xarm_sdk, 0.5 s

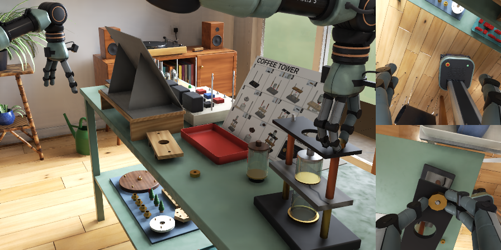R 380 -686 244, 0 0 -100, -98 19 0, 25, tips 0 -24 146, 12 18 147, -12 17 147. L 390 238 193, 0 0 -100, 0 -100 0, 126, tips 0 75 145, 12 -74 147, -12 -74 147. Base. Camera -308 -890 525, 72 59 -36, 63 -77 0
right.set_servo_cartesian([380.4, -686.1, 244.3, 179.8, 0.2, -101.2])
right.set_gripper_position(168)
right.move_thumb(0.0, -24.0, 145.8)
right.move_index(11.5, 18.4, 146.7)
right.move_middle(-11.5, 17.5, 146.6)
left.set_servo_cartesian([390.0, 238.3, 193.5, -179.9, 0.1, 0.0])
left.set_gripper_position(850)
left.move_thumb(0.0, 75.2, 145.4)
left.move_index(11.5, -74.1, 146.5)
left.move_middle(-11.5, -74.1, 146.5)
base.move(0.0, 0.0, 0.0)

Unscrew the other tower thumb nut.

right.set_servo_cartesian([380.2, -686.1, 244.6, 180.0, 0.1, -72.7])
right.set_gripper_position(39)
right.move_thumb(0.0, -10.9, 140.8)
right.move_index(11.5, 7.7, 142.7)
right.move_middle(-11.5, 6.2, 143.1)
left.set_servo_cartesian([389.7, 238.2, 193.6, -179.8, 0.2, 0.0])
